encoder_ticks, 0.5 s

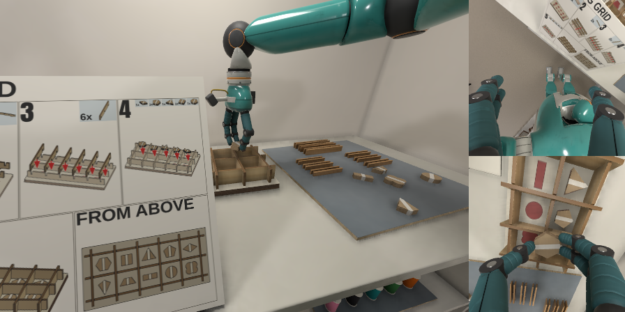R joints 64 80 -55 98 88 -83 51, 467 -384 102, 0 0 -100, 95 -31 0, 35, tips 0 -26 146, 12 26 146, -12 26 146. L joints 121 65 -53 107 -53 115 -8, 338 154 456, 0 0 -100, 0 -100 0, 126, tips 0 75 145, 12 -74 147, -12 -74 147. Torso joints 462. Base. Head -46 25. Camera 172 -66 262, 63 -65 -42, -72 -70 0
2780,2962,1423,3168,3049,1107,2627,35,0,-26,146,12,26,146,-12,26,146,3420,2793,1450,3267,1444,3359,1955,126,0,75,145,12,-74,147,-12,-74,147,462,0,0,2048,1528,2333

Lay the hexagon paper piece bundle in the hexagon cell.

2905,2730,1392,2972,2977,1032,2743,20,0,-24,145,12,24,146,-12,24,146,3417,2793,1449,3267,1443,3358,1954,126,0,75,145,12,-74,147,-12,-74,147,462,0,0,2048,1528,2333
